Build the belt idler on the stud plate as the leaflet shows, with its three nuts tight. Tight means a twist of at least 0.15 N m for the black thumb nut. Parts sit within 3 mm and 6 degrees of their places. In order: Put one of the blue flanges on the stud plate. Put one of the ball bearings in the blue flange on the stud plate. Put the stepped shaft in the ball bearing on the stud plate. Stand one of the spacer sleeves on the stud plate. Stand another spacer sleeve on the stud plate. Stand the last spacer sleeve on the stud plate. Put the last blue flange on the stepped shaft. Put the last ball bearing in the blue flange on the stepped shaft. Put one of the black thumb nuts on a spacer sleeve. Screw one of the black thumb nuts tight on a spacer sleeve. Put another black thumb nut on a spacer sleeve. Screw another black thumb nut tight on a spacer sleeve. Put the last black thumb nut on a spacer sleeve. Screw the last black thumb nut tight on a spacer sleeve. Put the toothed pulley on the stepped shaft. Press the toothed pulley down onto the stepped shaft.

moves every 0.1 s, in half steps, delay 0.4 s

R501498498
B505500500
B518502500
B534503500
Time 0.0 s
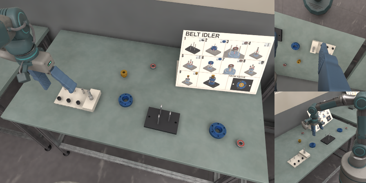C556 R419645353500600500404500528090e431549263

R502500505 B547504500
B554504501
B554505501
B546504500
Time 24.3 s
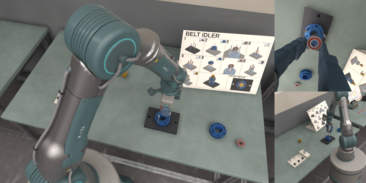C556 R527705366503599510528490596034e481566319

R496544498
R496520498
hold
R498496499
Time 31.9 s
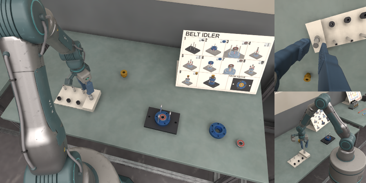C556 R430711395500600500431500573026e434568341

hold
R501498498500502500481
hold
hold
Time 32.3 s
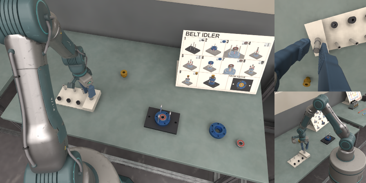C556 R431715394500600500431500573026e434570343

hold
hold
hold
R501494498
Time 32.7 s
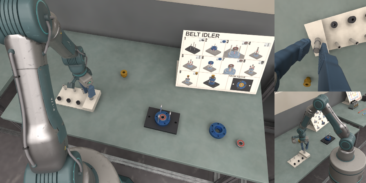C556 R431715394500600500432500573018e434570343

R501470498
R504442496
R529422487
R558422477500498500500
R589434468
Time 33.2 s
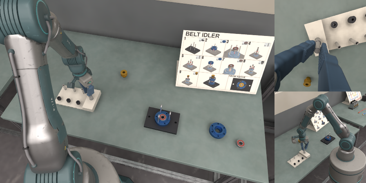C556 R431715394500600500432500573014e434570343

R608448462
R620458456
R622462456
R623466454
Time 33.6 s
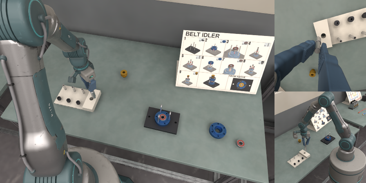C556 R438701392500600501431499573014e438563333

R622468456
R622470456
R623470458
R624470456
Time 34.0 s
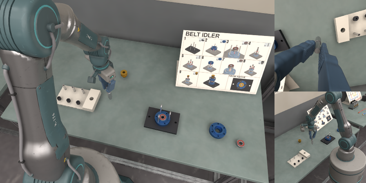C556 R462693384499600501431499573014e447558322

R624472456
R622474456498498499500
R620480456
R609488460
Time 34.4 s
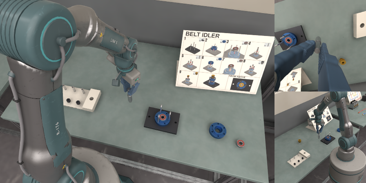C556 R487687375499600501431499573014e455556315

R592498467
R560510478
R530518488
R509514495
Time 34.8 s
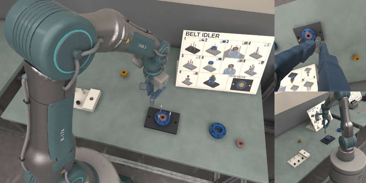C556 R512683367499600500431499572014e464556311

hold
hold
hold
hold
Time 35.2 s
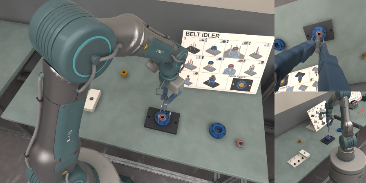C556 R523685363499600500431500572014e471559312

hold
R494498499
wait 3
R496518500503500499500
R493542501
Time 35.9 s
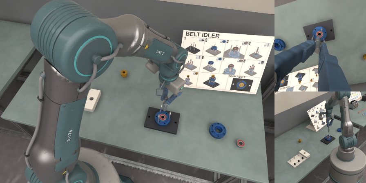C556 R523686363500600500431500572014e472559312

R492564498503500499500
R496568498
R497558496
R498540499
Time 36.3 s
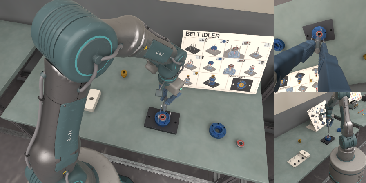C556 R522688363500600501431499572014e472559313

R498518499
R496504498
hold
hold
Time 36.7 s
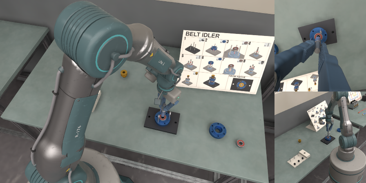C556 R522702363500600502431499572014e478564318

hold
R498498499
R498502499
R498506499
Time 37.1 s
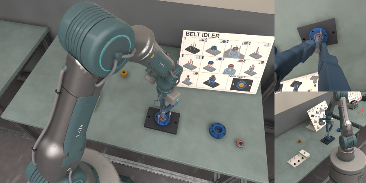C556 R522703363500600502431499572014e479565320

R498508499
R498508499
R498508499
R498508499
R498508499
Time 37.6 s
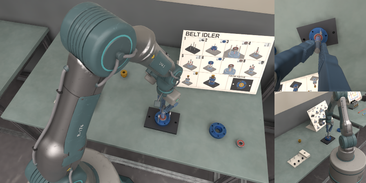C556 R522705364500600502431499572014e479566320

R498506499
hold
hold
R496498498500500500512
